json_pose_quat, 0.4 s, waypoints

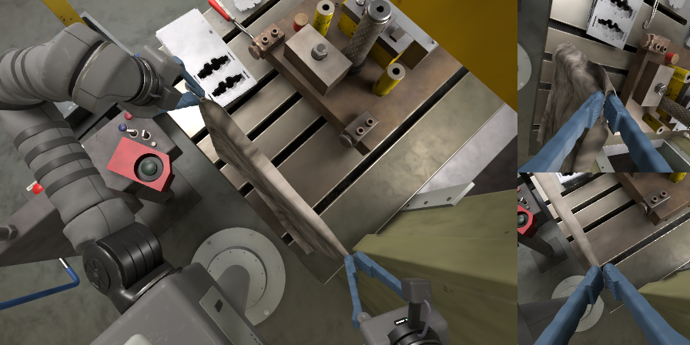R 345 -47 409, 26 49 -83, 91 -40 5, 2. L 342 386 398, 42 3 -91, 90 13 42, 2. Camera 259 110 947, 13 14 -98, 74 -68 0
{"right": {"position": [0.345, -0.047, 0.409], "rotation": [0.138, -0.798, -0.528, -0.257], "gripper": 0.002}, "left": {"position": [0.342, 0.386, 0.398], "rotation": [0.151, 0.641, 0.736, 0.154], "gripper": 0.002}}

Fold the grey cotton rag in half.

{"right": {"gripper": 0.004}, "left": {"gripper": 0.001}}
